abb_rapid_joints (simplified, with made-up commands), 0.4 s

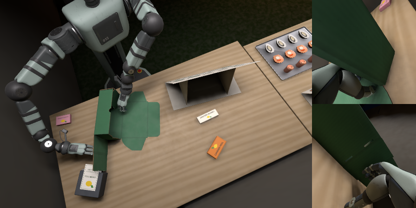R joints 104 70 15 68 -44 -42 -81, 489 -447 821, 31 31 -90, 64 63 44, 75, tips 13 -10 103, 18 78 106, 4 77 105, -10 78 102. L joints 108 -13 49 99 18 16 -44, 382 -168 795, 0 0 -100, -45 89 0, 32, tips 12 -16 105, 17 -61 105, 4 -61 105, -10 -62 102. Torso joints 685. Base. Camera 818 -199 1732, -32 18 -93, 63 78 -6
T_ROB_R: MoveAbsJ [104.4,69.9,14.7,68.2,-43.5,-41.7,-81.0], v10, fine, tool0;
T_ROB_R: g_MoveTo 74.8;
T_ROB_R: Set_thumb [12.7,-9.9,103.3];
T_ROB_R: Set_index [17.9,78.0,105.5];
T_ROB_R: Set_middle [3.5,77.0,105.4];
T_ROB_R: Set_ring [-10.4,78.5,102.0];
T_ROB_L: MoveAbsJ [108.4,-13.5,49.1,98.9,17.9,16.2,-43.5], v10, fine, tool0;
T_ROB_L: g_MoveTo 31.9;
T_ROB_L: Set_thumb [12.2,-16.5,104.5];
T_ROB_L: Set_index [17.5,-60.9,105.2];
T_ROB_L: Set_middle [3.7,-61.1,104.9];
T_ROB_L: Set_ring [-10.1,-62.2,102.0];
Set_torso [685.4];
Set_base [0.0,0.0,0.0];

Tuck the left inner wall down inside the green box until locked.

T_ROB_R: MoveAbsJ [89.9,66.0,28.5,59.5,-46.5,-41.8,-76.5], v150, fine, tool0;
T_ROB_R: g_MoveTo 46.3;
T_ROB_R: Set_thumb [12.8,6.3,104.5];
T_ROB_R: Set_index [17.8,61.9,105.5];
T_ROB_R: Set_middle [3.6,65.3,105.5];
T_ROB_R: Set_ring [-10.4,66.6,102.1];
T_ROB_L: MoveAbsJ [107.4,-13.6,48.3,98.5,17.4,16.6,-44.2], v20, fine, tool0;
T_ROB_L: g_MoveTo 31.5;
T_ROB_L: Set_thumb [11.2,-18.1,104.6];
T_ROB_L: Set_index [17.7,-63.0,105.6];
T_ROB_L: Set_middle [3.7,-61.2,104.9];
T_ROB_L: Set_ring [-10.1,-62.3,101.9];
